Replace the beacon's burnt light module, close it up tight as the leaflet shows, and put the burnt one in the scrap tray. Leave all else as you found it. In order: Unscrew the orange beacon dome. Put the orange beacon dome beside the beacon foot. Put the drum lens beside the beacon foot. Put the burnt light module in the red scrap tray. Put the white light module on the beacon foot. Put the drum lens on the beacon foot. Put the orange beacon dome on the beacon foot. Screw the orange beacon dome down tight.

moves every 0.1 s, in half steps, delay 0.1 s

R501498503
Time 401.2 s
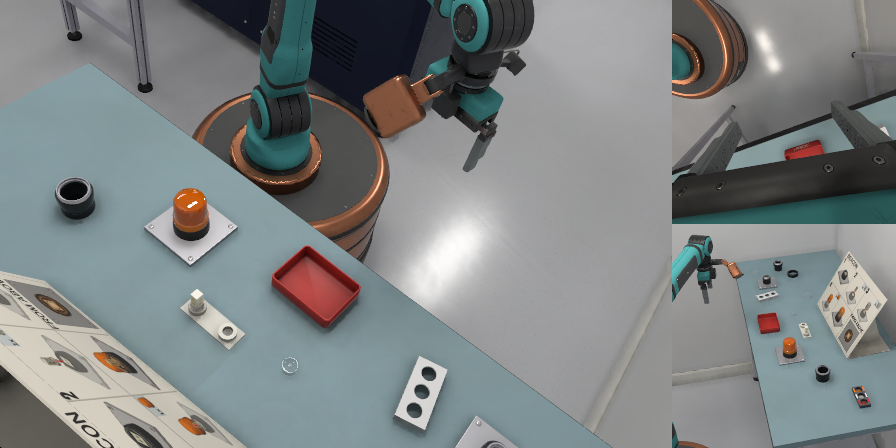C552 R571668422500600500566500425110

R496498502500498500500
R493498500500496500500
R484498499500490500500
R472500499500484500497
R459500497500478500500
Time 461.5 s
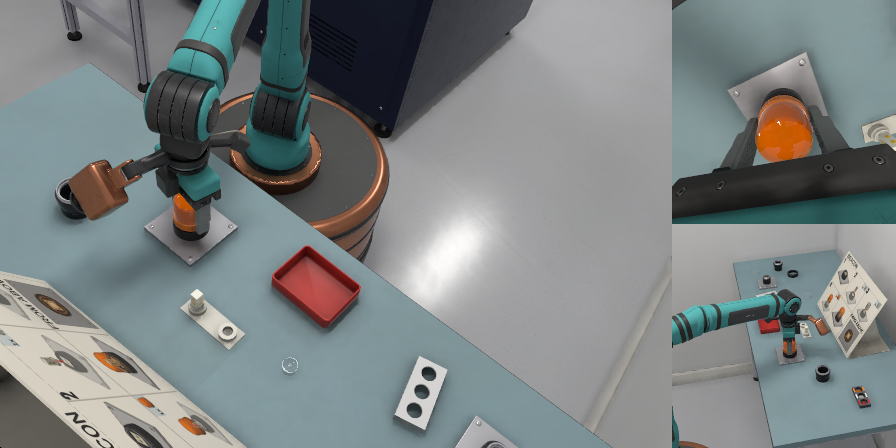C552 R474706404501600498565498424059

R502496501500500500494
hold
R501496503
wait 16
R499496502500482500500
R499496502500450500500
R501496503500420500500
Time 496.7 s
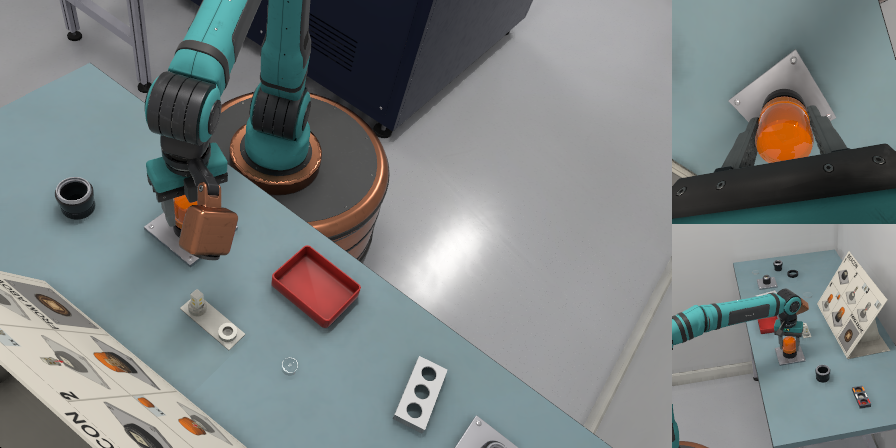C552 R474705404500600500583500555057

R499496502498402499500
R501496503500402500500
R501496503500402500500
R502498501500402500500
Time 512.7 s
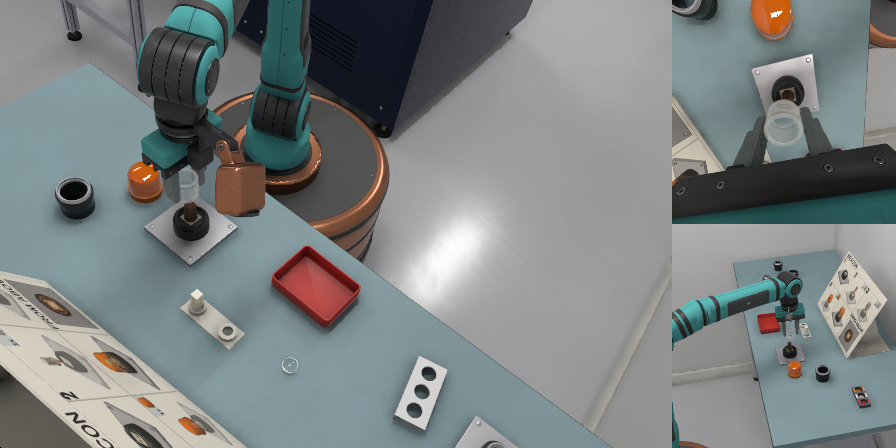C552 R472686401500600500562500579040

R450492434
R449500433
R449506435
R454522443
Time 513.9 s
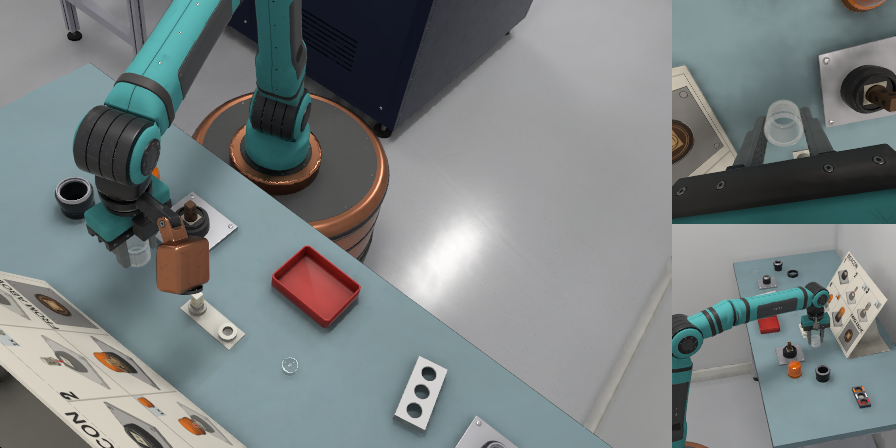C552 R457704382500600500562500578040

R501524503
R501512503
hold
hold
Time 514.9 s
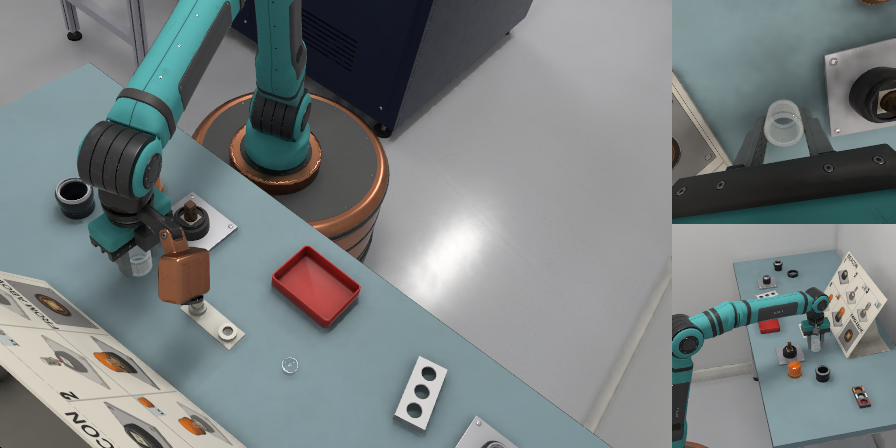C552 R457709382500600500562500578040

hold
hold
R501500503
hold
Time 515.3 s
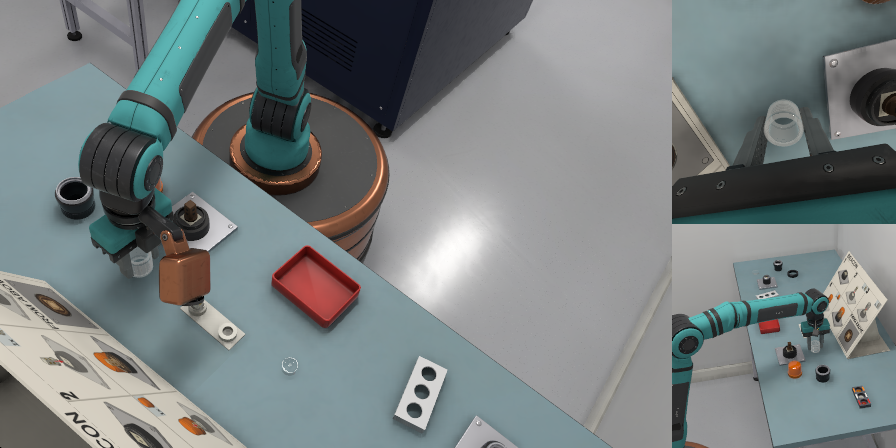C552 R457710382500600500562500578040

hold
R499500502
hold
R499500502
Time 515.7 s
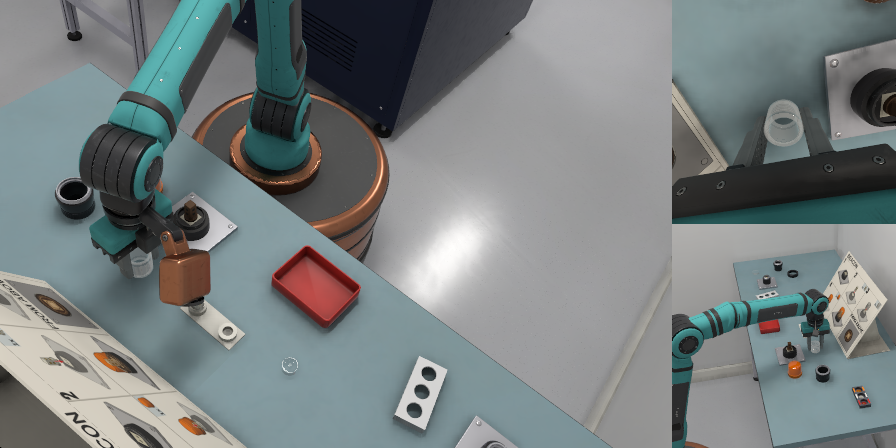C552 R457711382500600500562500578040

R501500503
R501500503
R501500503
R501500503
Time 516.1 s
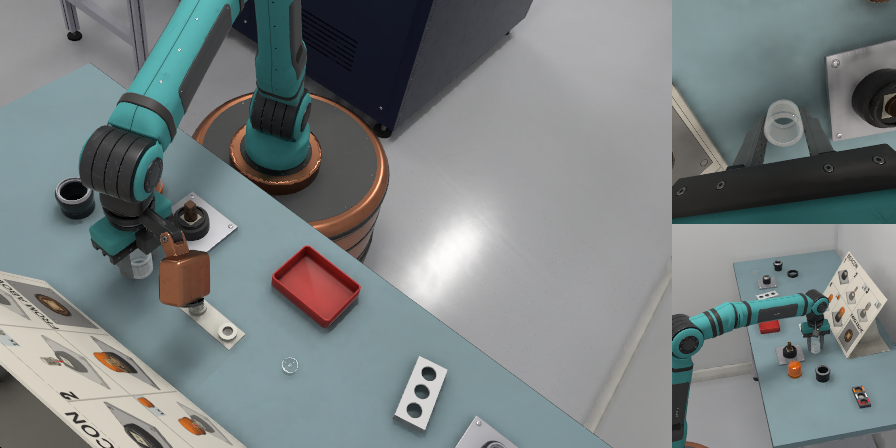C552 R457711382500600500562500578040

R501502503
hold
R501500503
R501500503
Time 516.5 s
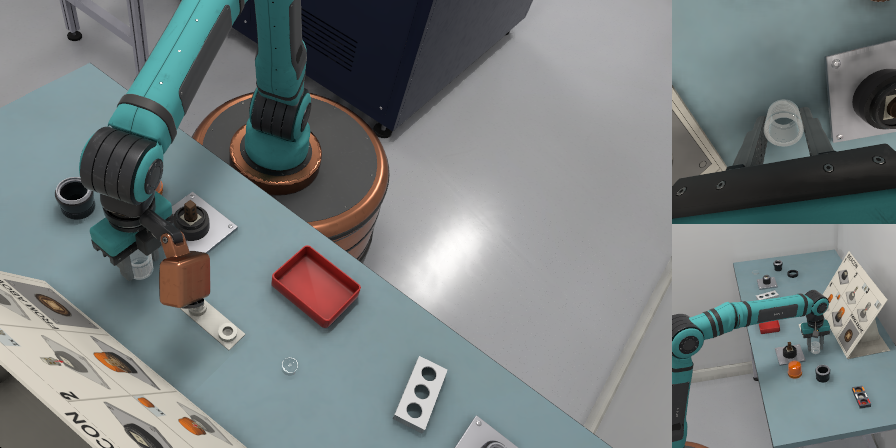C552 R457712382500600500562500578040

R501502503
R501496503
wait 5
R499498502500500500514
hold
hold
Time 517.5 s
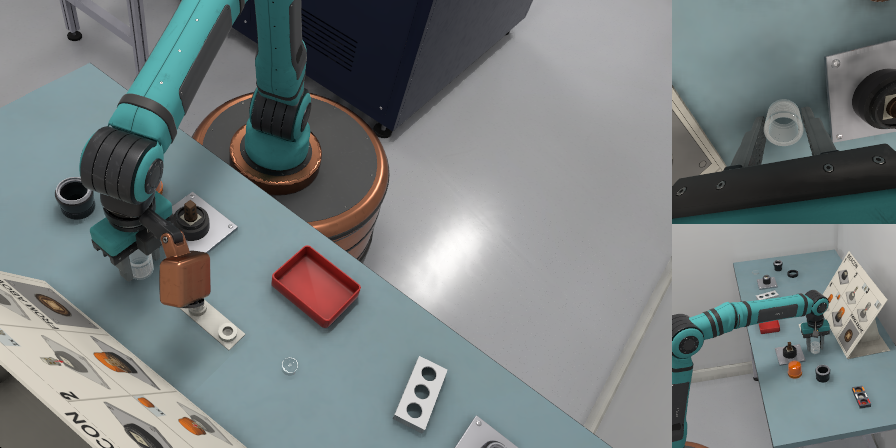C552 R457712382500600500562500578053

hold
R501486503
R501476503
R501458503
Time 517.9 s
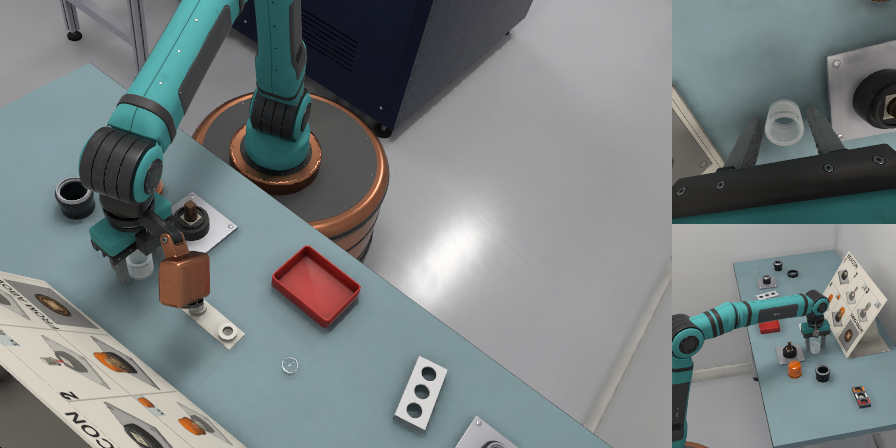C552 R457711382500600500562500578054

R499444504
R501424506
R504410508498500499497
R515408522
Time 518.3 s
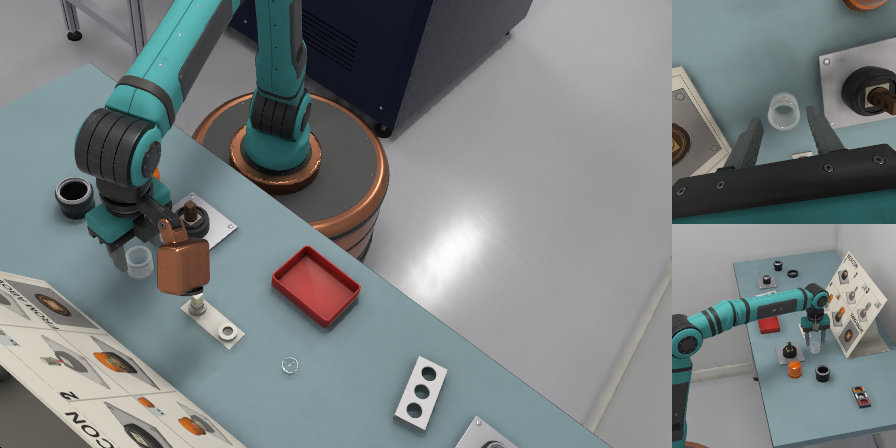C552 R457702382500600500562500578052

R527420539500500500497
R543444559
R553468573500500500497
R559484582
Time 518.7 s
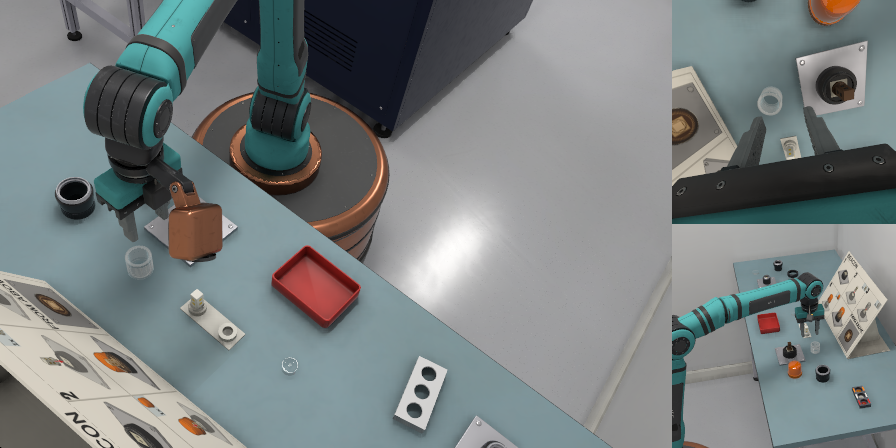C552 R462691388500600500562500579045

R558494583500500500497
R551508572
R542522556500500500497
R525528535
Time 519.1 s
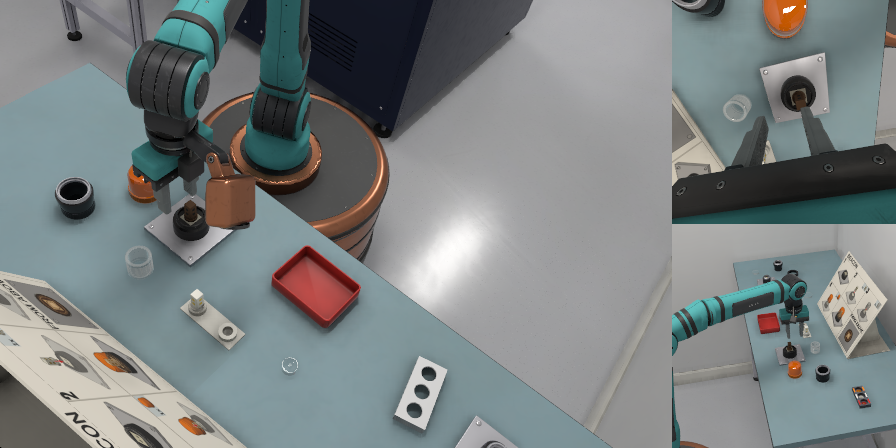C552 R471691400499600500562501579039

R514528519501502498497
R506518509
R502508504500500500497
hold
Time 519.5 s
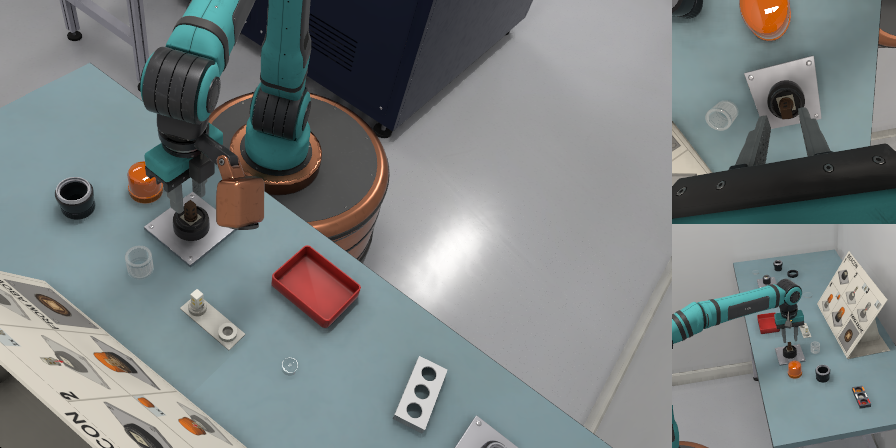C552 R473695403500600500562500578033

hold
hold
R501502503500500500496
R502508504
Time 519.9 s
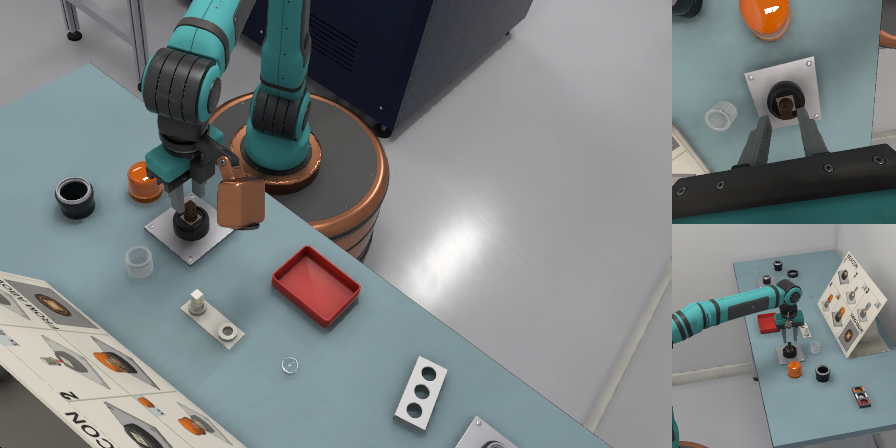C552 R473695403500600500562500578029

R503516507
R503524507500500500497
R501526506
R501528503
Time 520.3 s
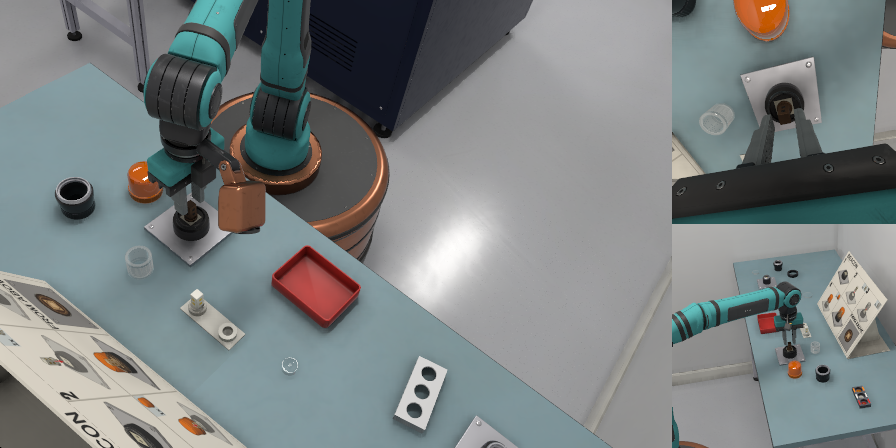C552 R474698404500600500562500578026

R501526503
R502520504
R502510504
R502504504498500499503
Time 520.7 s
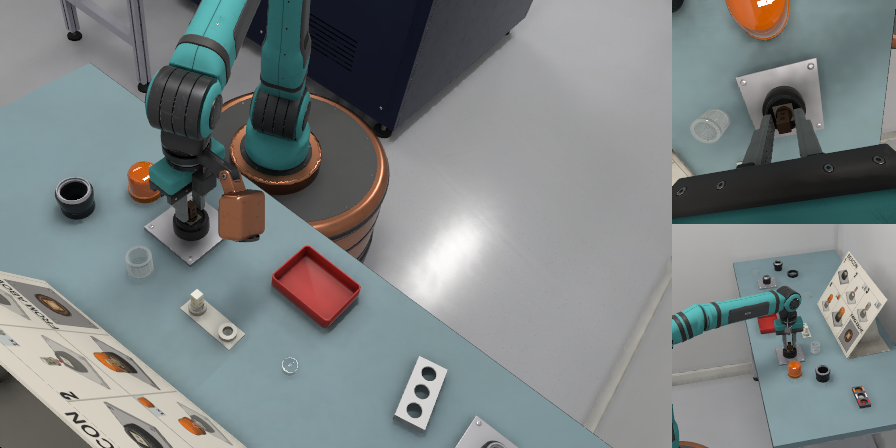C552 R474703404500600500562500578026

R501500503
R501498503500500500497
R501498503500500500500
hold
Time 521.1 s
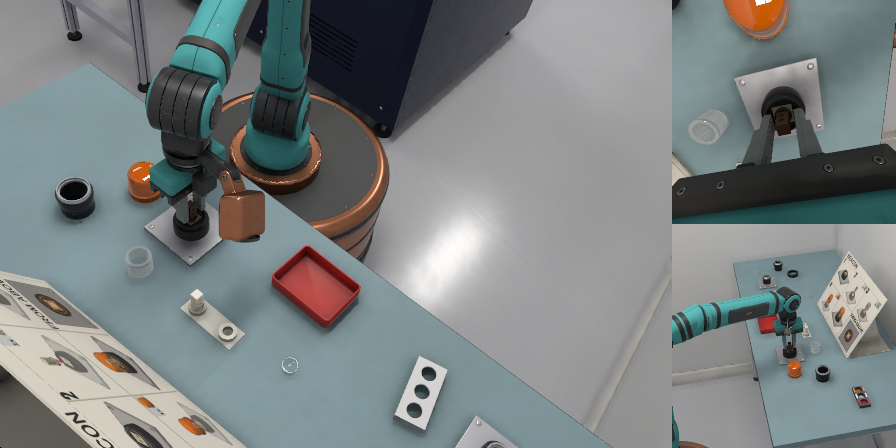C552 R474703404500600500562500578026

hold
hold
R499496502500500500494
hold
R499496502500500500492
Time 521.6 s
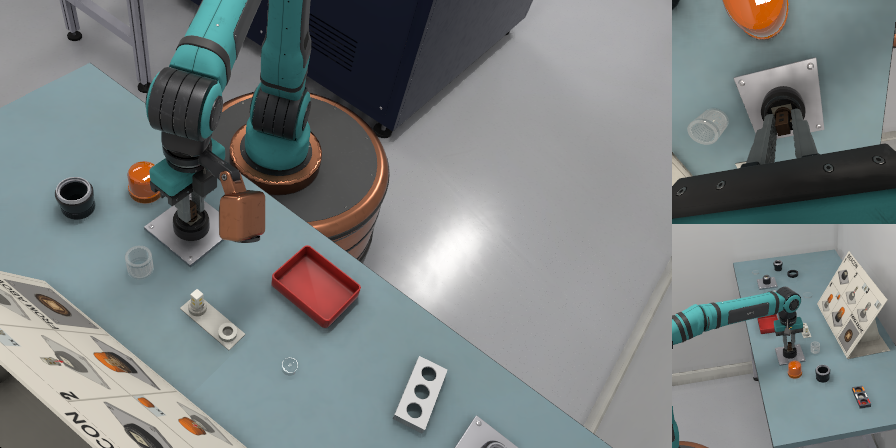C552 R474703404500600500562500578020

hold
R501496503500500500495
hold
R501496503500500500495
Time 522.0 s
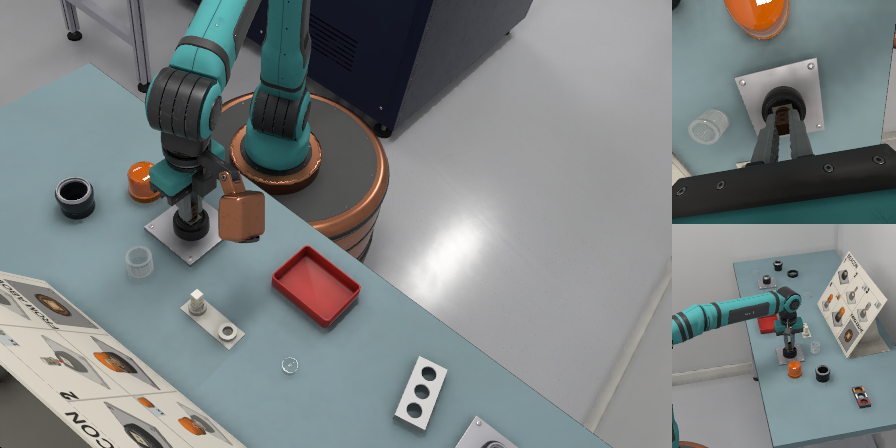C552 R474703404500600500562500578013

hold
hold
hold
R502494504
R502492504
R501490503
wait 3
R499488504
R499484504
R499482504
R499482504
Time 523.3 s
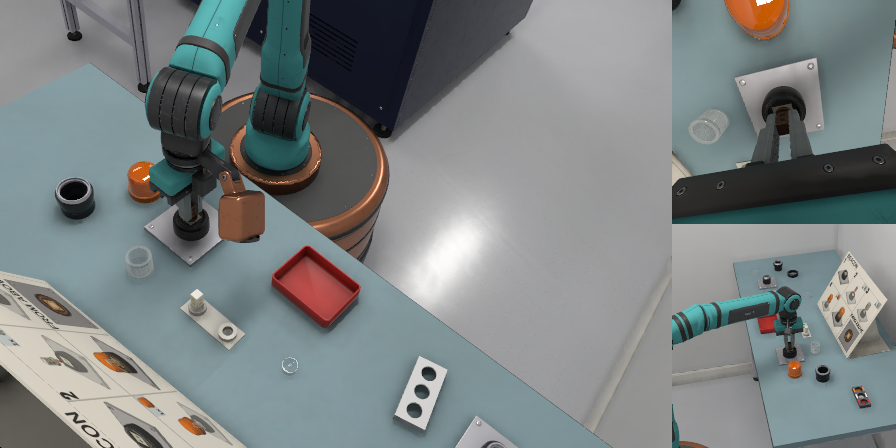C552 R474703404500600500562500578013

R499482504
R499482504
R501486503
R500490500
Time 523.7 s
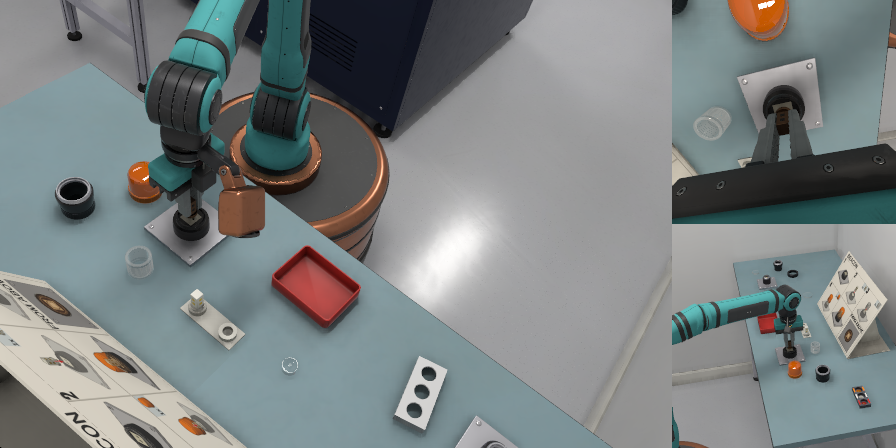C552 R474700404500600500562500578013

R500490500
R499486502
R499484502
R499484502
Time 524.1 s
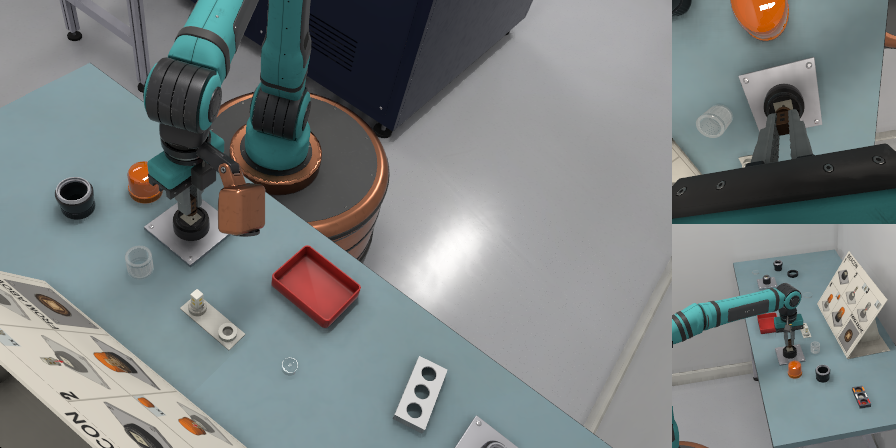C552 R474699404500600500562500578013

R499484502
R501484503
hold
R501492503
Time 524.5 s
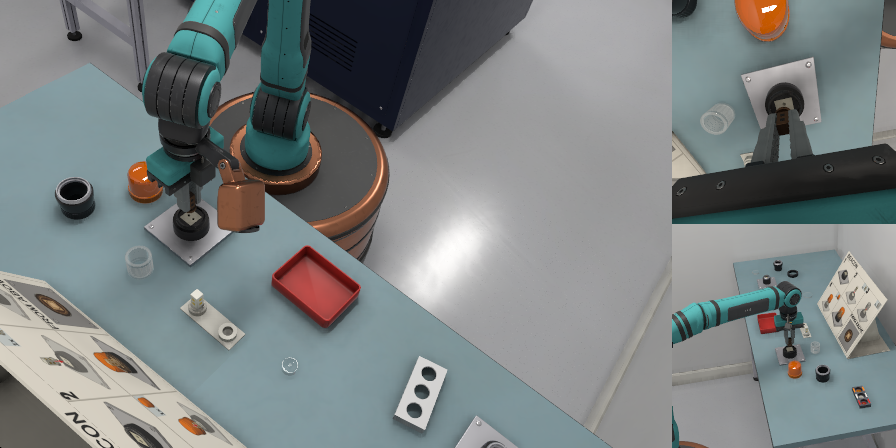C552 R474697404500600500562500578013

hold
hold
R501490503
R502482504
R509468501
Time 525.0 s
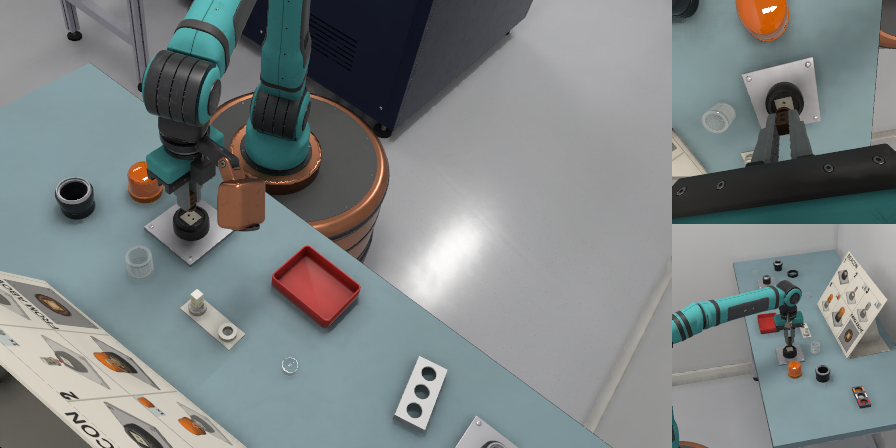C552 R474696404500600500562500578013

R519462496
R538466486
R559476476498500499500
R577488467496500495500
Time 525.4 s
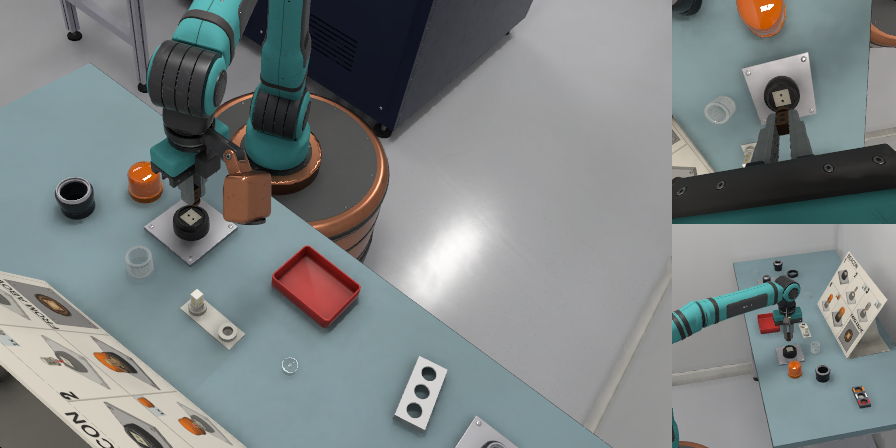C552 R476691403500600500562500578013

R594496459492500490500
R603502455487500484500
R609502454483500479500
R613500452480500475500
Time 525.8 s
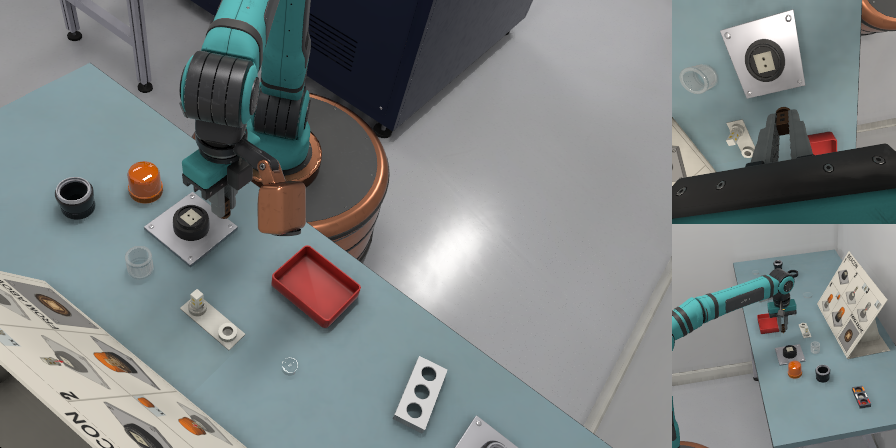C552 R490690396504600497562500578013

R611496451480500472500
R615496449478500471500
R615498449478500471500
R613512448478500471500
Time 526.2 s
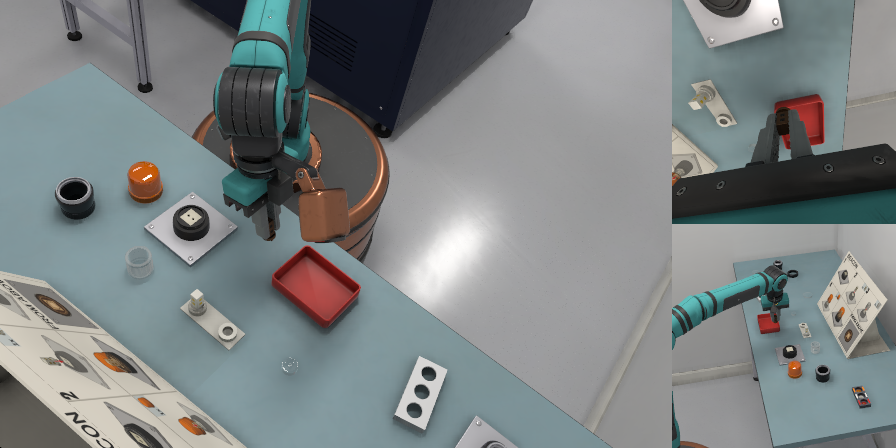C552 R508691388517598486562500578013

R605526449477500473500
R582546456479500474500
R556558465483500479500
R533562479488500485500
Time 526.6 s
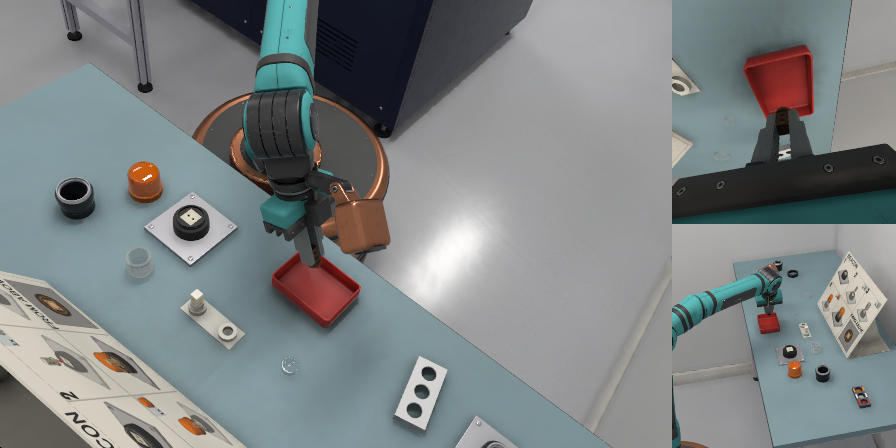C552 R525695379531592475562500578013

R519558489
R509544497
R504532501
R502518501
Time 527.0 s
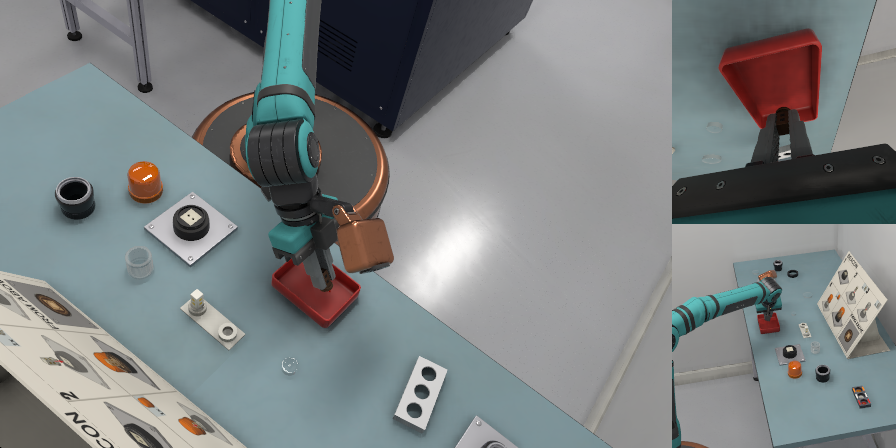C552 R530704376537588471562500579013

hold
hold
hold
hold
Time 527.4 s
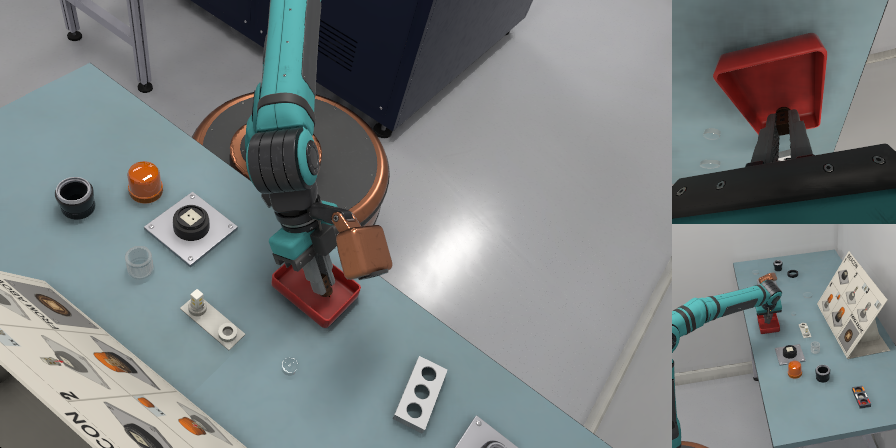C552 R530707376537588471562500578013

hold
R501502503
R501504503
R499504502
R500502500
hold
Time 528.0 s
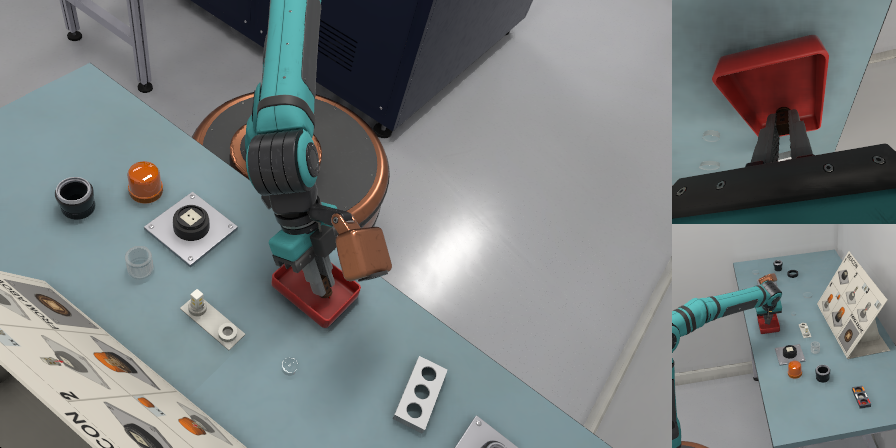C552 R530708375537588471562500578013

R501500503
R501500503
R499500504
hold
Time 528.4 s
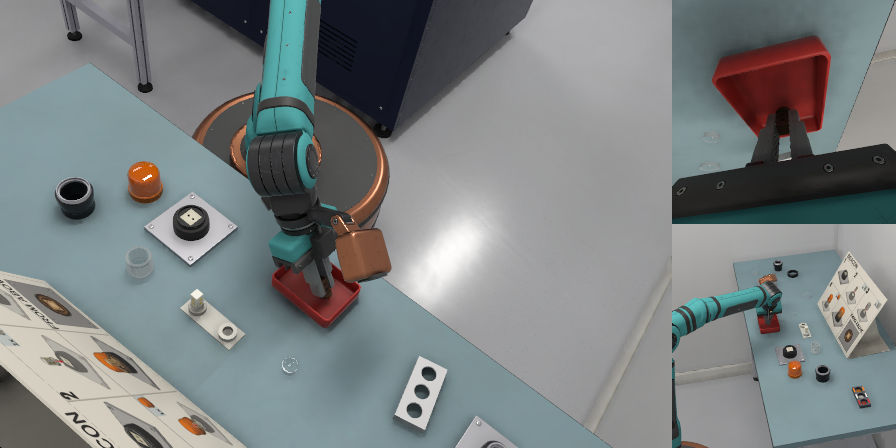C552 R530709375537588471562500578013

R499500504
hold
R501496503
hold
hold
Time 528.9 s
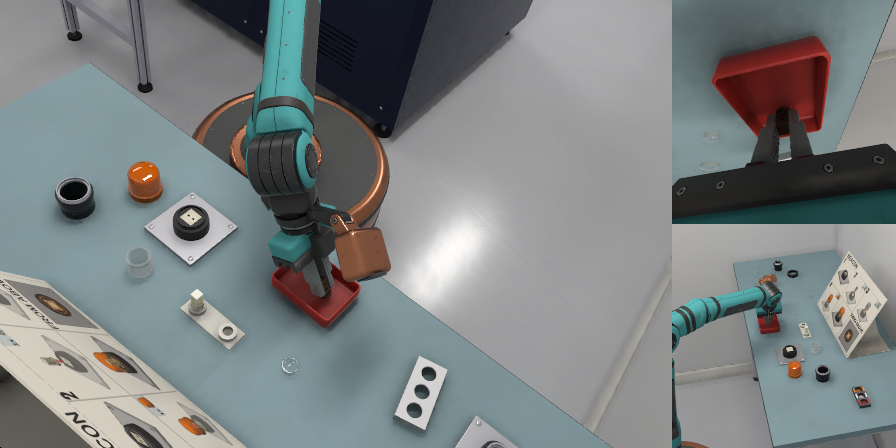C552 R530709376537588471562500578013

hold
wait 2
R501498503498500499517
hold
hold
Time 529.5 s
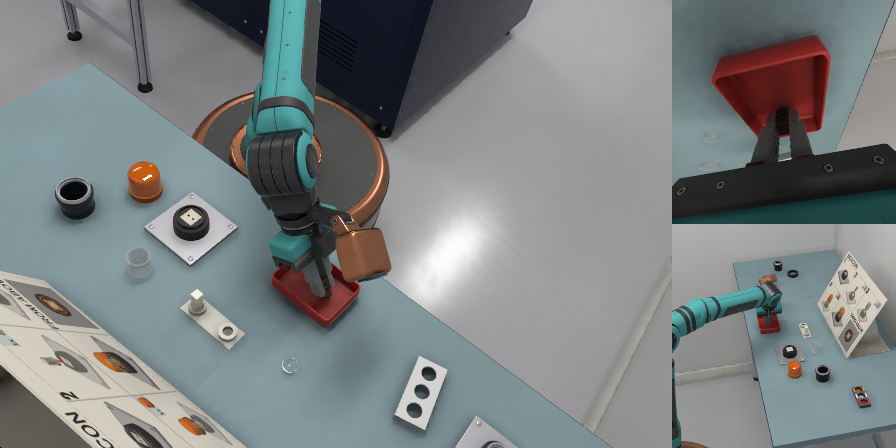C552 R530709375537588470562500578023

hold
hold
hold
hold
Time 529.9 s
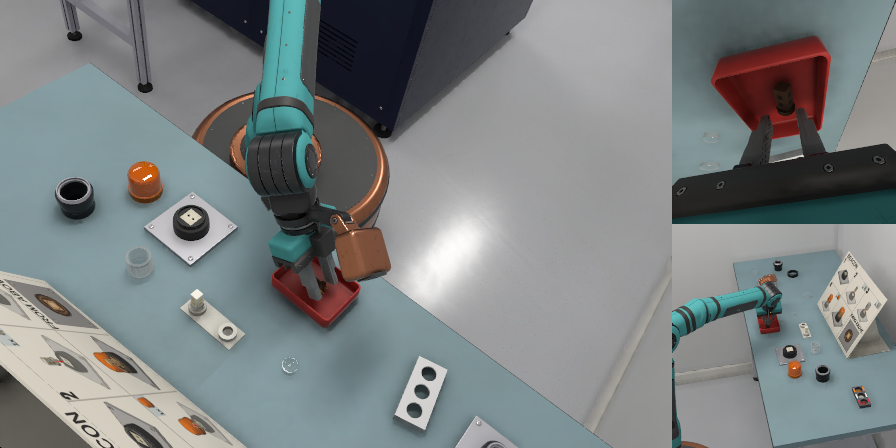C552 R530709375537588470562500578030

hold
R498488503
R497480505
R496464507
R495450508502500501500
R487434508504500508500
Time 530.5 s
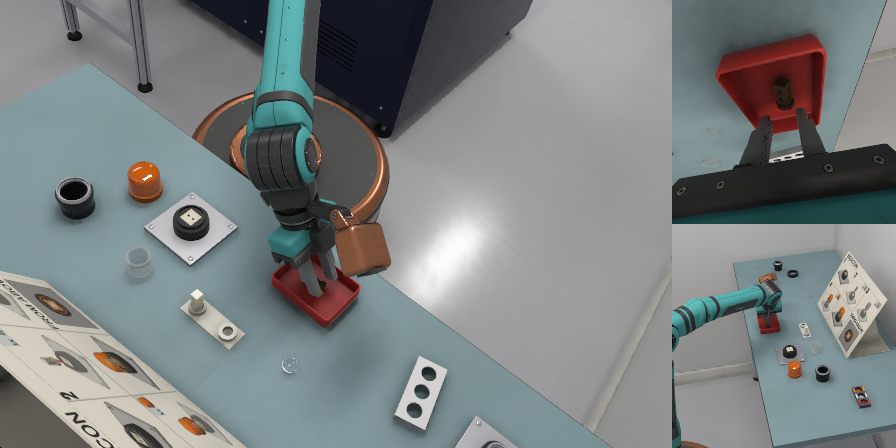C552 R529705376537588470562500578030

R474426507510500514500
R450428500516500520500
R424440496520500525500
R402460488521500526500
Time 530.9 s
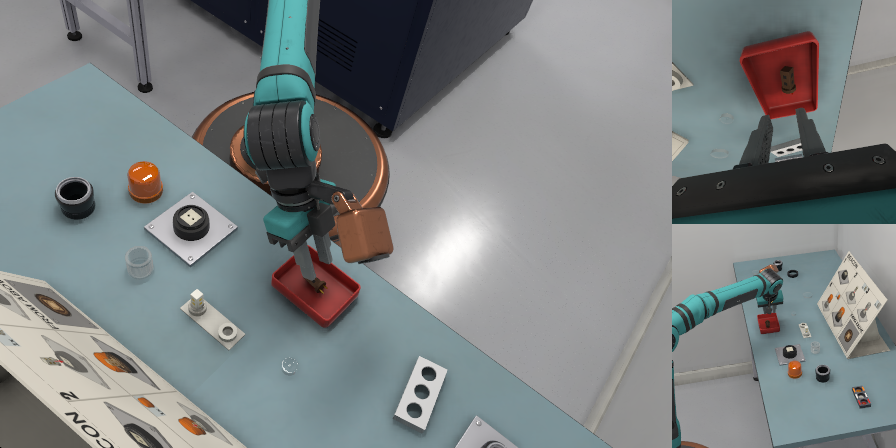C552 R524694376530592476562500579030

R391478481522502529500
R382492475522502529500
R381500470523500530500
R381502467523500530500
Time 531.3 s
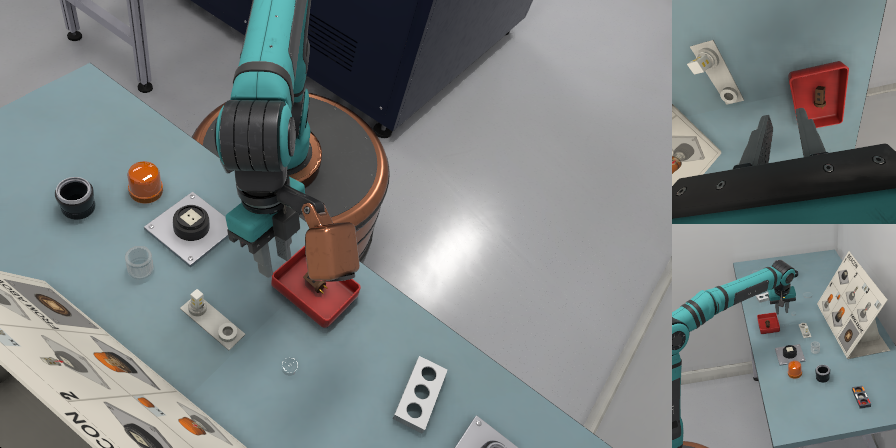C552 R507691373516598487562500578030

R385502467522500529500
R393508473516500523500
R406518479
R432530487504500508500
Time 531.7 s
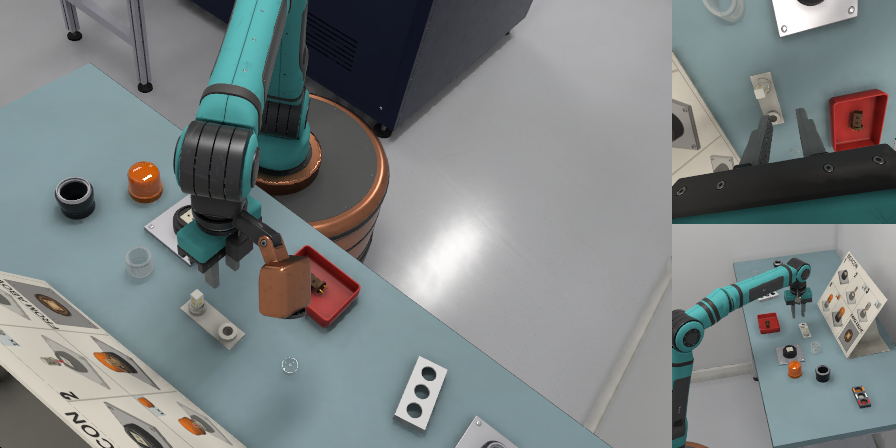C552 R489692368502600499562500578030

R455542492
R478538497
R490530501
R496518502
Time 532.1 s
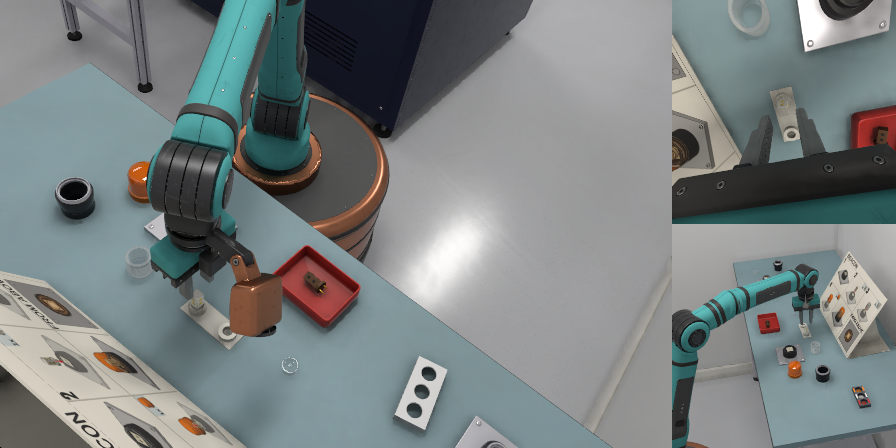C552 R481699366500600500562500578030

hold
hold
hold
hold
R501502503500500500503
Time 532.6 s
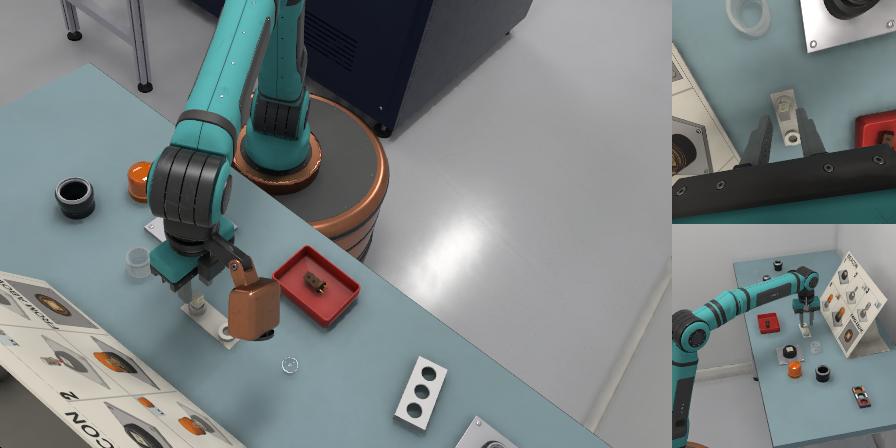C552 R481701366500600500562500578030

R502508501500500500496
R502518501
R503526499498500499494
R502528501
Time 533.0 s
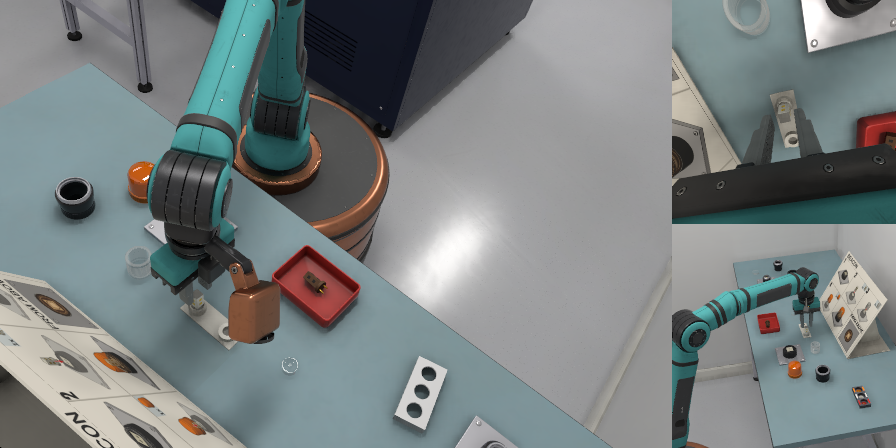C552 R481703366500600500562500578024

R501528503
R499522504
R499516504
R499510504
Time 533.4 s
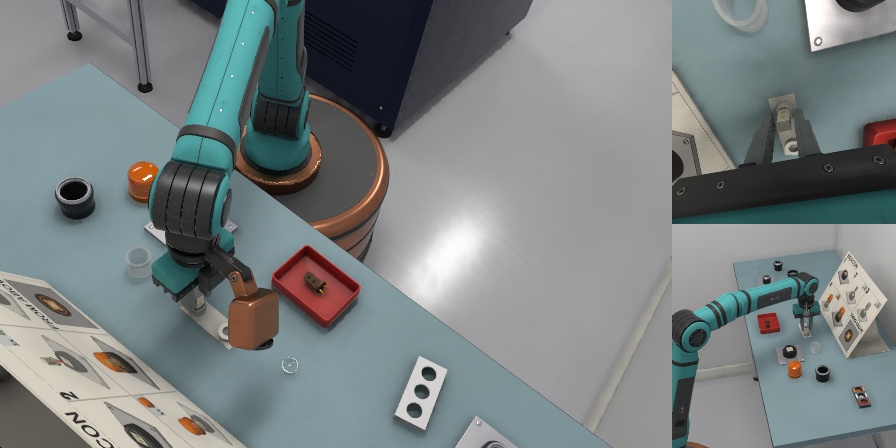C552 R481707366500600500562500578024

R501502503500500500503
R501498503
R501496503500500500495
hold
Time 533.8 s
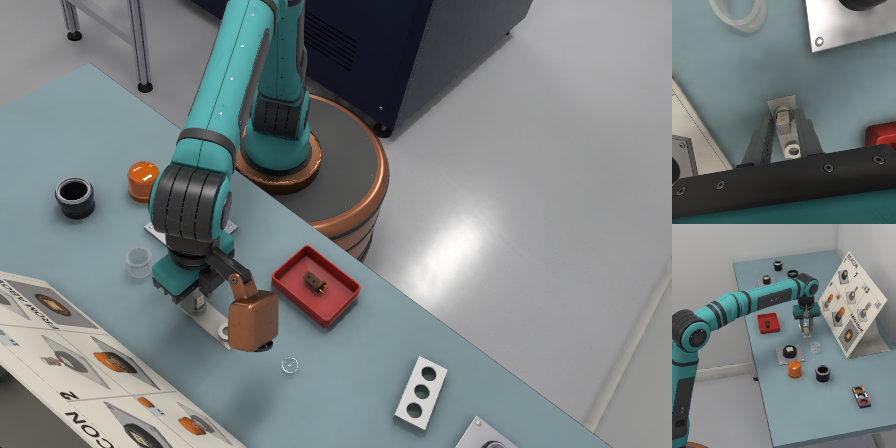C552 R481708366500600500562500578027

hold
hold
hold
R502498501500500500495
R503500499
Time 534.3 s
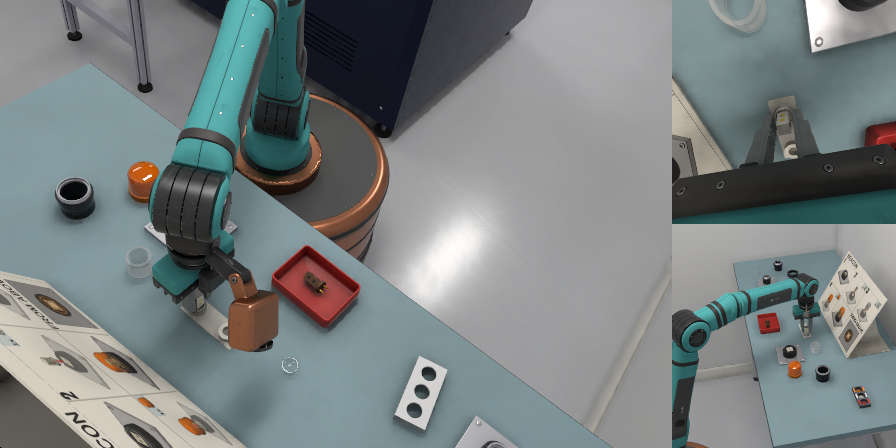C552 R481708366500600500562500578017

R503500499500500500493
hold
R501498503500500500495
hold
R501498503499500502495
hold
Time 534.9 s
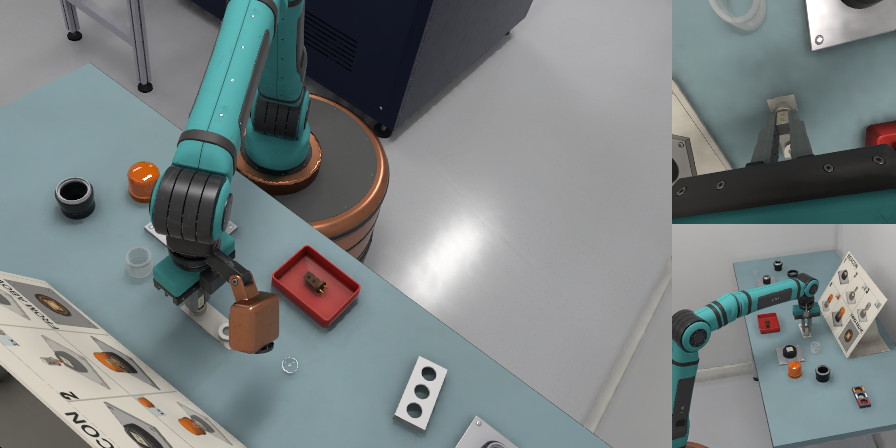C552 R482709366500600500562500578013

hold
hold
R501494503
R499490502
R499482504
